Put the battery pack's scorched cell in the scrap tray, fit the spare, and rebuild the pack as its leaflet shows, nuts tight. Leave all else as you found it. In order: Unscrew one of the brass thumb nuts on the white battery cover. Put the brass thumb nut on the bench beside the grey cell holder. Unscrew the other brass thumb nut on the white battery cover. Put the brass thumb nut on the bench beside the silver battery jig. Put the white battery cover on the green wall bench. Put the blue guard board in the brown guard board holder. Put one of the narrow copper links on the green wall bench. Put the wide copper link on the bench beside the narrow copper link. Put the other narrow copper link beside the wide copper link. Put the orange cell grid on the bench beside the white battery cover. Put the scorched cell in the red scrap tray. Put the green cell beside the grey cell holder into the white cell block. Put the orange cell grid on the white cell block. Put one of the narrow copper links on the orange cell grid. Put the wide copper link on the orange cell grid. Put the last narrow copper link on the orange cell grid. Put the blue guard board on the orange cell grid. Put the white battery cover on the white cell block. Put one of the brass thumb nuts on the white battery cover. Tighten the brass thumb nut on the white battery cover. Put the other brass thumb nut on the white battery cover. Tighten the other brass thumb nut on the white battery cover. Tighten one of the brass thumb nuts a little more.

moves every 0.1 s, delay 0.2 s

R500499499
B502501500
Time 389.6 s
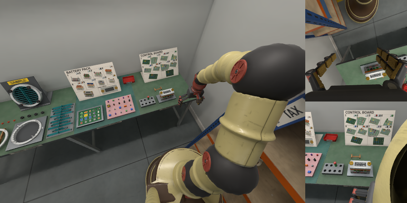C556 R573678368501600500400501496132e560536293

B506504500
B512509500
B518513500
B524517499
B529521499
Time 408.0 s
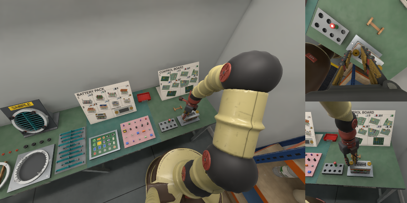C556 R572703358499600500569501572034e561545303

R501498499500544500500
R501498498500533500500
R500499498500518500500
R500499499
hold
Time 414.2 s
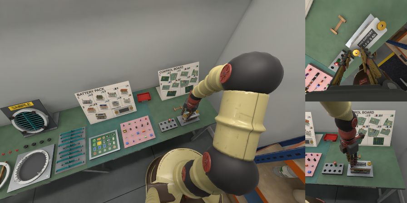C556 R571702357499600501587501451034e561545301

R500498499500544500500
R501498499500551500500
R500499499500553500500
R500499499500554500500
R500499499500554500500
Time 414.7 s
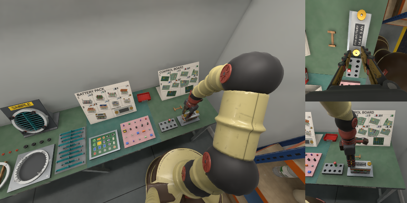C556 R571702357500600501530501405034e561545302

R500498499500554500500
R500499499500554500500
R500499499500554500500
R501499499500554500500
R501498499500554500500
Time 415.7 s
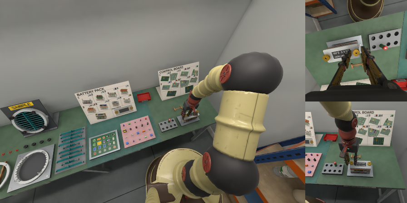C556 R571702359501600499400501502034e561545302

R500499499500554500500
R500499499500554500500
R500498499500554500500
R500498499500554500500
R500499499501554500500
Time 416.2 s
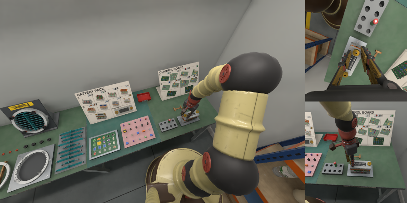C556 R572702358500600499444501583034e561545302

R500499499501554500500
R500499499500554500500
R500498499500554500500
R500499499500554500500
R500499499500554500500
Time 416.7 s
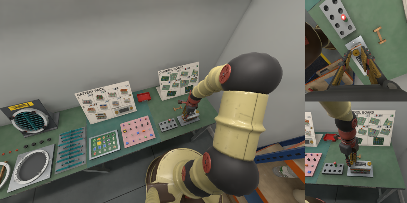C556 R572702358499600499535501594034e561546302

R500499499500554500500
R500498499500554500500
R500498499501549500500
R500499499501540500500
R500499499500527500500
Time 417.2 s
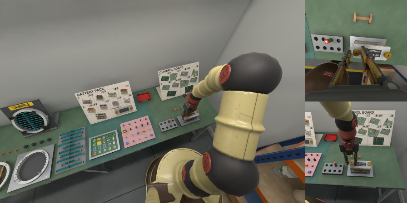C556 R572702357499600500596501528034e561546301

R500499499500514500500
hold
hold
hold
R501498499500500500481
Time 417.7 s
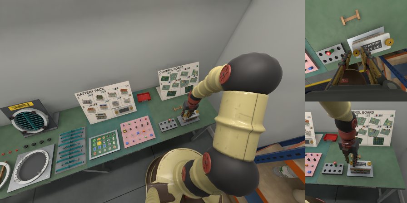C556 R572703357499600501600501503034e561546301

hold
hold
R500499499
hold
hold
hold
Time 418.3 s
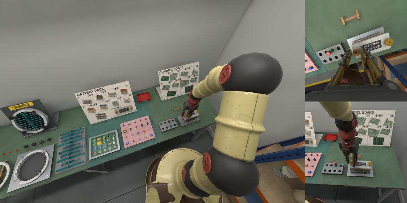C556 R572703357499600501600501503027e561546302

hold
hold
hold
hold
hold
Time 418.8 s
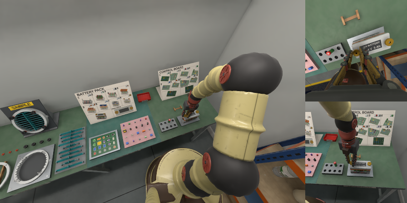C556 R572703357499600501600501503023e561546302

R500498499500488500490
R500498499500475500500
R500498499500461500500
R500498499500452500500
R501498499500447500500
R501498500500446500500
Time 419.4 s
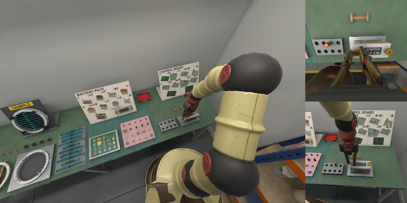C556 R572703357499600500587501550023e561546302

R501498500500446500500
R500498500500446500500
R501498500500446500500
R501498500500446500500
R501498500501446500500
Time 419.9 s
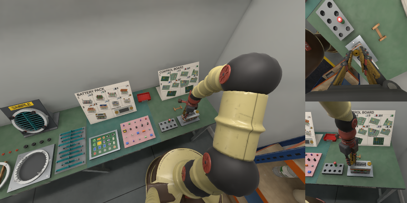C556 R572703358500600499510501599023e561546302

R501498500501446500500
R500497500500446500500
R500497500500446500500
R500497500500446500500
R500497499501446501500
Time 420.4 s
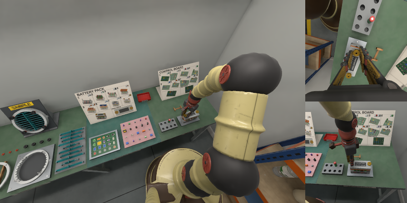C556 R572702359501600498425502566023e561546302

R500497499501446501500
R500497499500446500500
R500497499500446500500
R500497499500445500500
R500497499500445500500
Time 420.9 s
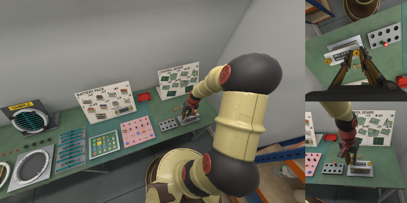C556 R571702358501600499403501478023e561546301

R500497499500446500500
R499497499500446500500
R500497499500446500500
R500497499500446500500
R500497499500446500500
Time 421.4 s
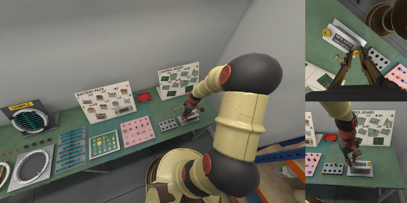C556 R571702358501600500462501407023e561546301

R500497499500446500500
R500497500500446500500
R500497500500446500500
R500497499500447500500
R500497499500455500500
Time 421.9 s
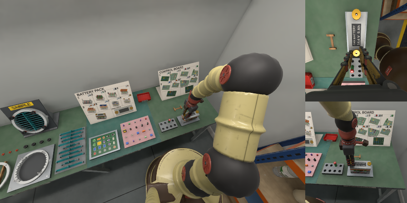C556 R571702357500600501553501415023e561546301

R500497499500466500500
R500497499500480500500
R501497499501491500500
hold
hold
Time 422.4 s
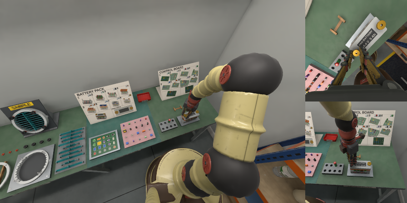C556 R571702357499600501588501453023e561546301

hold
R500496499
R500495499
hold
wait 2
R500496499500500499515
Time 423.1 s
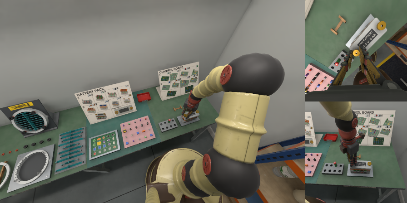C556 R571702357499600501588502453023e561545300

R500496499499500499511
hold
R499496498500500500500
hold
R500498498
hold
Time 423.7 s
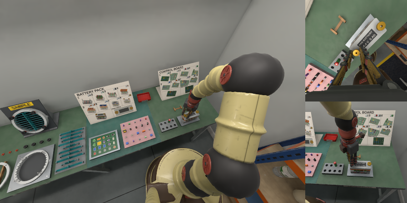C556 R571701357499600501588501453031e561545300

hold
R500499500500506500500
R500499499500517500500
R500499499500532500500
R500499499500544500500
